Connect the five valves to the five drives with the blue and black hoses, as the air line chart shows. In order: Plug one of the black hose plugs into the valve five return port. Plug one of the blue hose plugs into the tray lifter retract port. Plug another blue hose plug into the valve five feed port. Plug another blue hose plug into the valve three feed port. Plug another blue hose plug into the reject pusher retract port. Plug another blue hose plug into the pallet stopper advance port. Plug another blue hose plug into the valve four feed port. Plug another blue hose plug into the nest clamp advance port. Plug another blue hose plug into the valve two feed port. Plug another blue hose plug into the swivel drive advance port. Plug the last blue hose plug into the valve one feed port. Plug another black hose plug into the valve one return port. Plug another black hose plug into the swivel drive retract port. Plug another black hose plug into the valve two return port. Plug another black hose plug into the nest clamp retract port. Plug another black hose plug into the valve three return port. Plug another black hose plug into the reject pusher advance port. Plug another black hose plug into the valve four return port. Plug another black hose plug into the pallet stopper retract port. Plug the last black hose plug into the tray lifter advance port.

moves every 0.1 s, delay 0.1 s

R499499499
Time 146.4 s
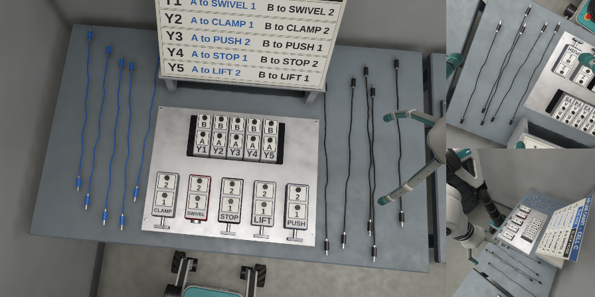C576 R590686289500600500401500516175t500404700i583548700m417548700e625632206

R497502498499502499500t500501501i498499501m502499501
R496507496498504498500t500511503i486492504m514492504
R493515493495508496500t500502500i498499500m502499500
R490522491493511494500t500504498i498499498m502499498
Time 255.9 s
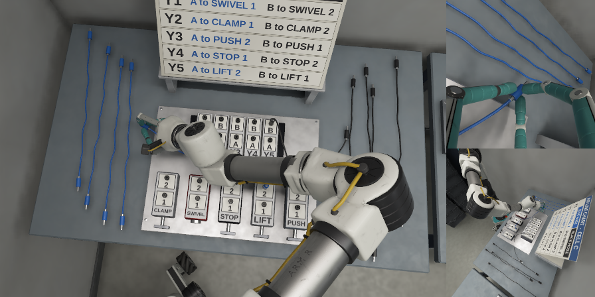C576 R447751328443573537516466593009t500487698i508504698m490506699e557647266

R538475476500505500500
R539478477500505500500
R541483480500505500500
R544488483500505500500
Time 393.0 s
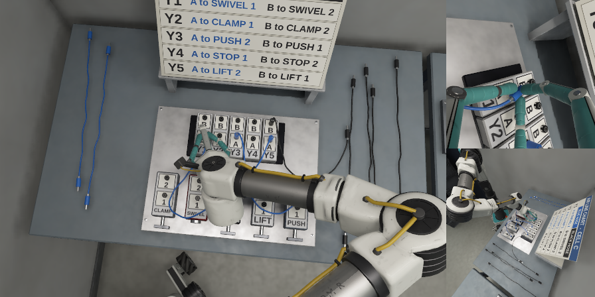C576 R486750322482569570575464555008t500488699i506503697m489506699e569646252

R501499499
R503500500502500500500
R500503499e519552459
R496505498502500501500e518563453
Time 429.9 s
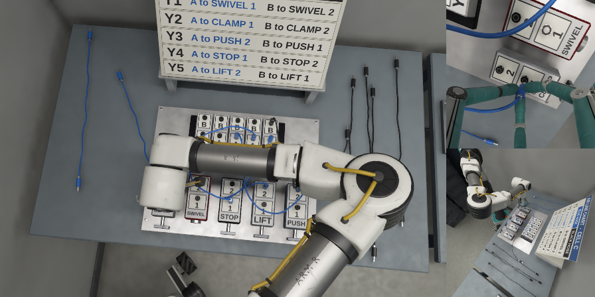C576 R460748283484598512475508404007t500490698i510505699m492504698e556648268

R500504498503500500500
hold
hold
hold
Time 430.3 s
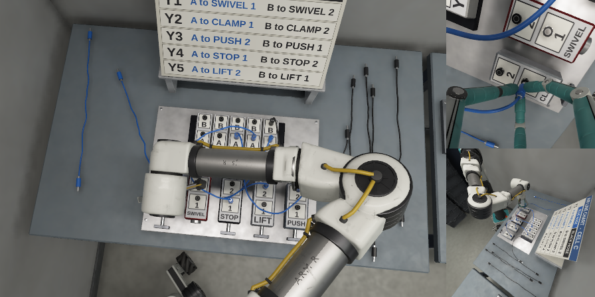C576 R460749283484598515475511404007t500490698i511505699m492504698e555648268

R499501499
R498502499
R497503499
R498503498
R498502498
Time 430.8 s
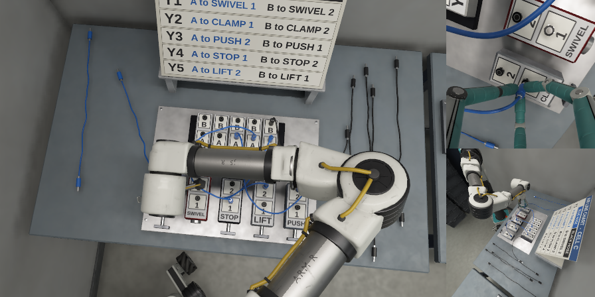C576 R460750283484597515475511404007t500490698i511505699m492504698e555649268

R499502498
R499501498
hold
R500501498
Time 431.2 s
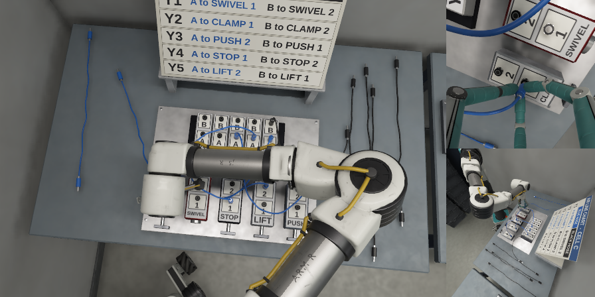C576 R459751283484598515475511404007t500490698i511505699m492504698e554649269

hold
hold
R500500498t500509497i483491492m513494495
Rt500510497i481489491m515493494
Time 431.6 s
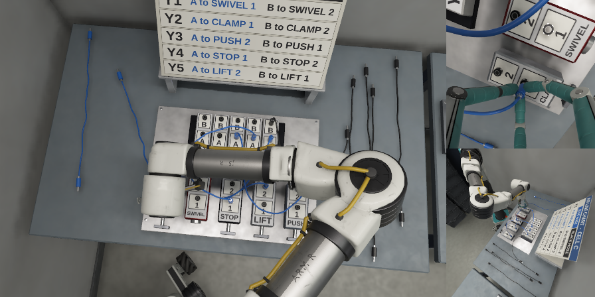C576 R459751283484598515475511404007t500490698i511505699m492504698e554649269

R500501499t500512496i479488490m517492493
hold
hold
hold
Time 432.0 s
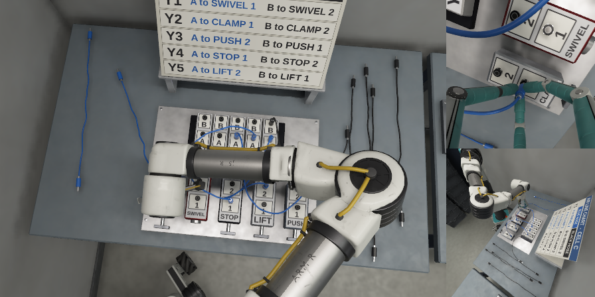C576 R460752283484598515475511404006t500490698i510504698m492503698e554649269

R500503499t500521492i470483484m527487487
R500506499t500527488i462479478m534482481
R499507499i461478477m535482480
R499507499
R499508499
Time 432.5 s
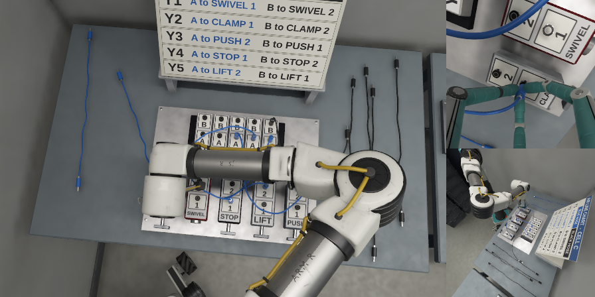C576 R460753283484598515475511404005t500492697i510505698m493502697e554649269

R499510499
R499510499
R499509499
hold
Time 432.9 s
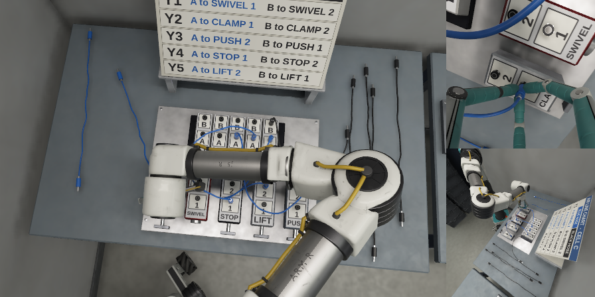C576 R459754283484597515475511404005t500491697i509505698m493502697e553650270

Rt500528487i462479479m535482480
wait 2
R499504499
R499501499
R500499499
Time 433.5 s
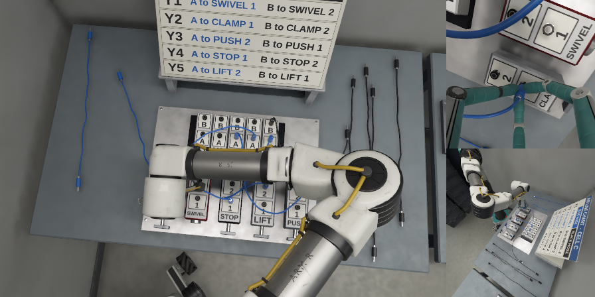C576 R459755283484597516475511404005t500491697i509504697m492501697e553650270

R500497499
R500497498
hold
Rt500521491i470483485m528486486
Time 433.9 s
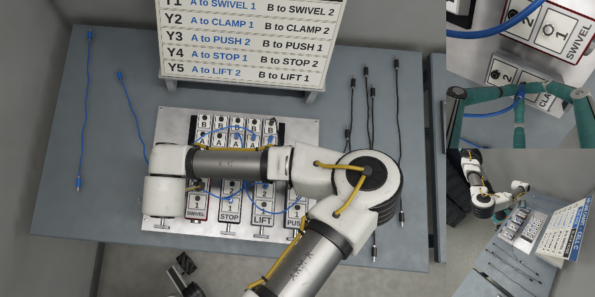C576 R459754283484598515475511404005t500491697i509505698m493502697e553650270

Rt500518493i473485487m525488488
Rt500522491i469482484m529486485
Rt500520491i471483485m527486486
Rt500510496i485491494m514493494
Rt500500501i500500501m500500501
R500498499t500499500i501501500m499501500
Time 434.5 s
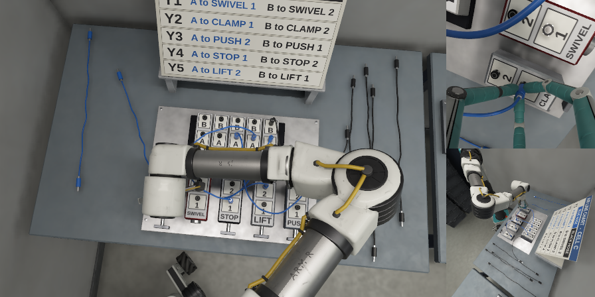C576 R459754283484598515475511404006t500490698i510505698m492502698e553650270

R500498499t500499500m499501500
R500495499t500499499i501501499m499501499
R499490499t500498499i502501499m498501499
R499483499t500494500i505503500m494504500
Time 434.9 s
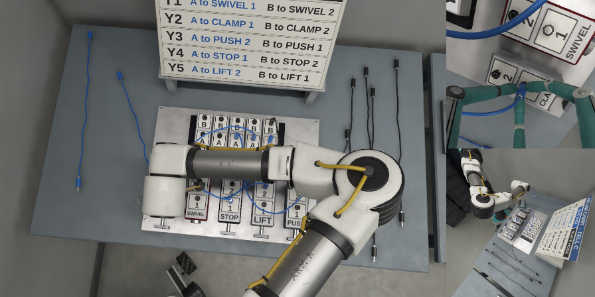C576 R459753283484598515475511404012t500488698i512507698m490504698e554650269

R499476499t500493501i505503501m494505501
R499467499t500495502m495504502
R498456499t500497501m498503501
R497453500500498499500t500499501m499502501
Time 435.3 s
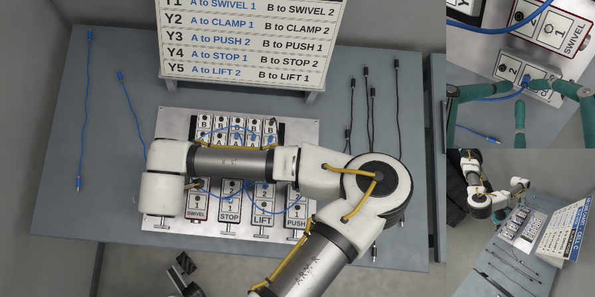C576 R459745283484597515474511404026t500481699i517510699m483509699e555648268

R496456502500494497500
R496468503499493497500
R497482503
R499492501
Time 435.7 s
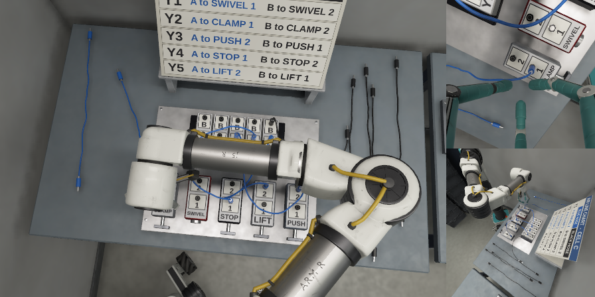C576 R458731284485598514480511403027t500480700i517510699m483510700e556646267

hold
hold
R499499498
R498499499501499499500
R495498503500493496500
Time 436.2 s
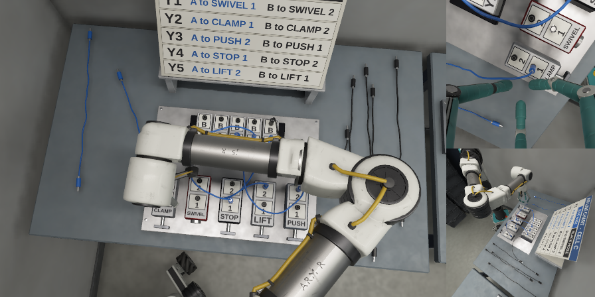C576 R458730284485598513481511402027t500480700i517510699m483510700e556646267

R492496509499486494500
R489494514499481492500
R488494516499479491500
R488494515499479491500e476499519
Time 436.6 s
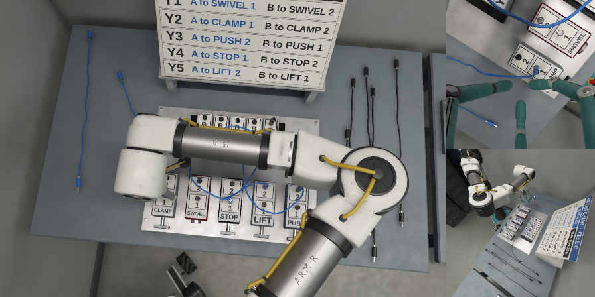C576 R456730287489599511495511401027t500480700i517510699m483510700e551647271

R489494515499479491500
R488494515499479491500
R488495514499478491500
R487494514499478491500e473498517
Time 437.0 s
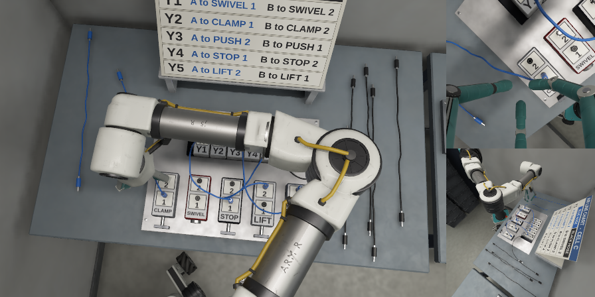C576 R453728292498600508520508402027t500480700i517510699m483510700e542647278

R487494514499479491500
R488494515499479491500
R489494514499479490500
R489494514499479491500
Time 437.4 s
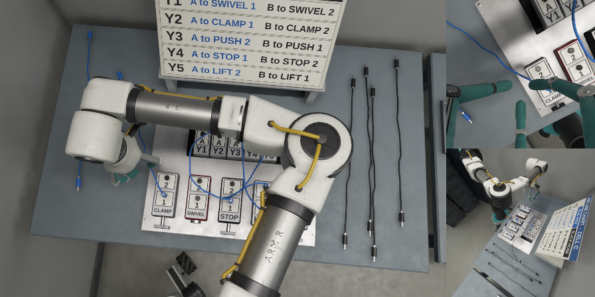C576 R449727298506600507545503411027t500480700i517510699m483510700e533646284

R489494514499479491500i499500501m500499500
R489495514499479491500
R489496514499479491500i499500500
R488497515499478491500
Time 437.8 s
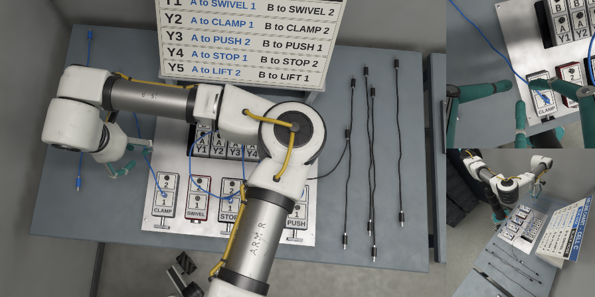C576 R446725303515599508566496425027t500480700i517510700m483510700e523646289

R489498515500478492500e477495508
R490500517502478493500
R491502519504478494500
R491504521505478495500
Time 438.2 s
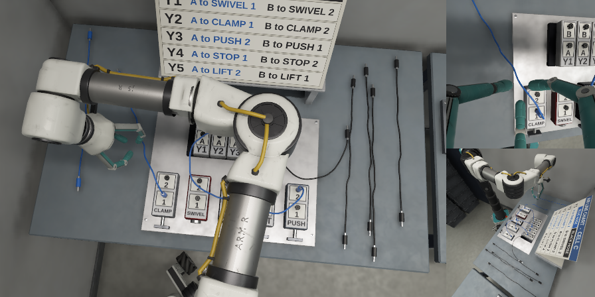C576 R443725309523597512582488444026t500480700i516510699m483510700e514645291

R491507521506478496500
R490508521506478496500
R491509521506478497500
R491509521506478497500
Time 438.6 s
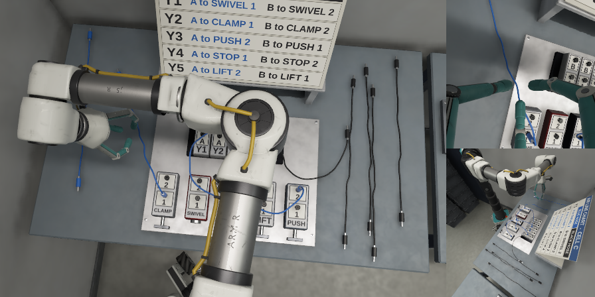C576 R440727318523594524593486467026t500480700i516510699m483510700e511644292

R492509521506478497500
R492509522506477496500
R492508522506477496500
R492508523506477496500
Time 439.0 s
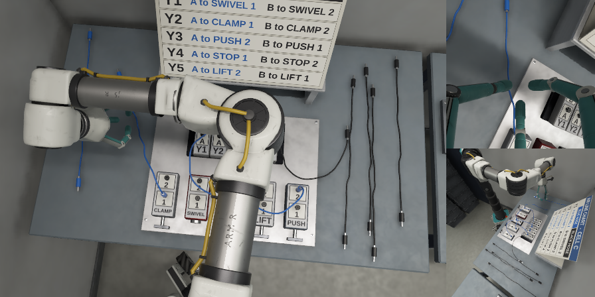C576 R437731326519592535598483491026t500480700i516510699m483510700e509645293

R493508523506478497500
R493508523506478497500
R493508523506478497500e506500498
R493511525507478497500
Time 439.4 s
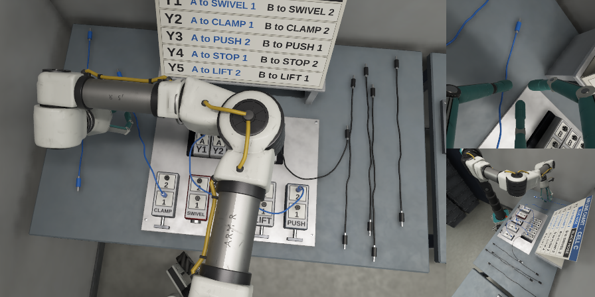C576 R434734335512588546596478516026t500480700i516510699m483509700e510646293

R493515527508478498500
R493522529510479499500
R494525533511480500500
R494528534512480501500
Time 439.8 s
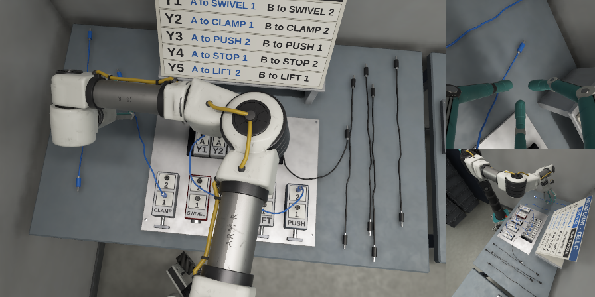C576 R430739346502584555589473538026t500480700i516510699m483509700e512647292

R494528535513480502500
R494530533513482502500
R493531532511484502500
R492533528508488501500
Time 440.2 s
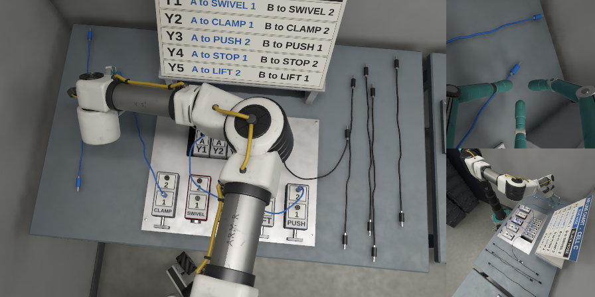C576 R427748359488575565579468552026t500480700i516510699m483509700e513652291

R491532524505492501500
R493528518
R495520512e484510503
R498511507
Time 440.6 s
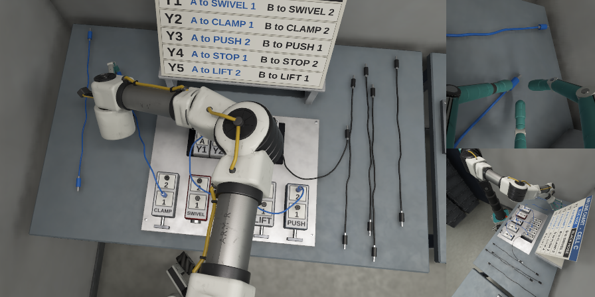C576 R424759368480570568573464559026t500480700i516510699m483509700e509658292

R499504502
hold
hold
R497503502501501500500t500502499i499499499m502499499
